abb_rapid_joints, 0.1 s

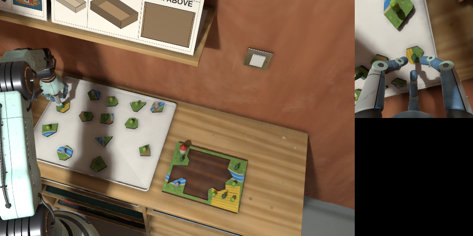R joints -26 50 81 -2 46 -13, 531 259 72, -1 0 -100, 77 64 0, 30, tips 0 -23 146, 20 11 146, -20 11 146. Torso joints 321. Base. Camera -83 -381 1200, 51 10 -85, 27 -96 4
MoveAbsJ [-25.6,50.4,80.8,-1.9,45.5,-12.8], vmax, fine, tool0;
g_MoveTo 30.3;
Set_thumb [0.0,-22.8,146.4];
Set_index [20.4,11.3,146.2];
Set_middle [-20.4,11.4,146.3];
Set_torso [321.5];
Set_base [0.0,0.0,0.0];

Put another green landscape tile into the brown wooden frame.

MoveAbsJ [-25.4,52.8,80.0,-2.0,43.9,-13.0], vmax, fine, tool0;
g_MoveTo 30.8;
Set_thumb [0.0,-22.9,147.0];
Set_index [20.2,11.8,146.0];
Set_middle [-21.2,11.7,146.2];
Set_base [-0.1,0.0,0.0];
